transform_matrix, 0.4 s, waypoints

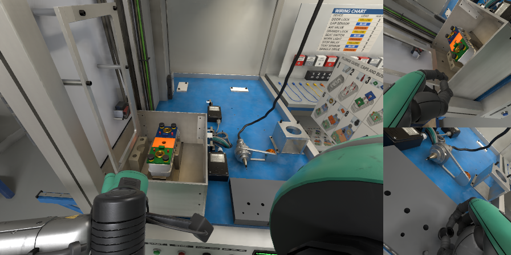R 128 -571 864, 0 1 -100, 87 -50 0, 5, tips 18 32 106, 18 60 108, 6 45 62, -10 43 56, -22 42 51. L 319 -64 1072, 26 24 -93, -83 54 -9, 0, tips 33 -78 95, 29 -110 121, 5 -40 64, -10 -37 59, -22 -38 54. Base. Head -36 36. Camera 83 -51 1437, 65 -47 -60, -58 -81 2
right matrix: 0.499 0.866 0.003 0.128 0.866 -0.499 0.006 -0.571 0.007 -0.001 -1.000 0.864; gripper: 0.005; thumb: 0.018 0.032 0.106; index: 0.018 0.060 0.108; middle: 0.006 0.045 0.062; ring: -0.010 0.043 0.056; little: -0.022 0.042 0.051
left matrix: -0.484 -0.835 0.263 0.319 -0.804 0.543 0.243 -0.064 -0.345 -0.094 -0.934 1.072; gripper: 0.000; thumb: 0.033 -0.078 0.095; index: 0.029 -0.110 0.121; middle: 0.005 -0.040 0.064; ring: -0.010 -0.037 0.059; little: -0.022 -0.038 0.054
base: 0.000 0.000 0.000
head: -0.621 0.620

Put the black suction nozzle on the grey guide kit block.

right matrix: 0.500 0.866 0.003 0.129 0.866 -0.500 0.005 -0.570 0.006 0.000 -1.000 0.848; gripper: 0.000; thumb: 0.018 0.035 0.104; index: 0.019 0.054 0.105; middle: 0.006 0.045 0.063; ring: -0.010 0.042 0.056; little: -0.021 0.041 0.052
left matrix: -0.484 -0.835 0.262 0.320 -0.805 0.542 0.241 -0.063 -0.343 -0.094 -0.935 1.072; ring: -0.009 -0.038 0.060
